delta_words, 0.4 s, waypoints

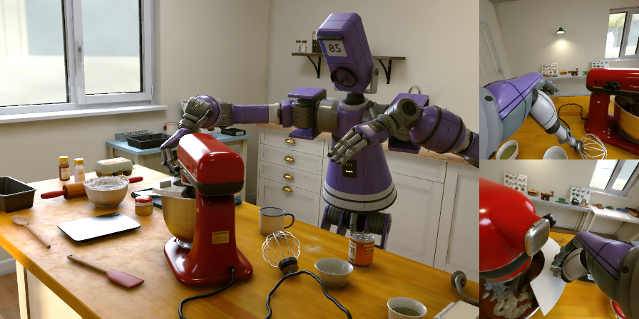R -175 375 1402, 19 92 -34, -88 0 -48, 1, tips 15 38 124, 24 53 125, 6 55 125, -10 42 56. L 260 269 1184, -63 78 0, 42 34 84, 96, tips 15 12 123, 21 -105 125, 4 -106 126, -12 -107 122. Base. Camera 587, 1 23 97, 100 -3 0

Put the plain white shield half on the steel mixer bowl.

R left 13 near 19 ccw 14 close 1t503517494i498492497m499493497r500500500 L right 0t500501500i500499499m500500500r499500500 B500500500
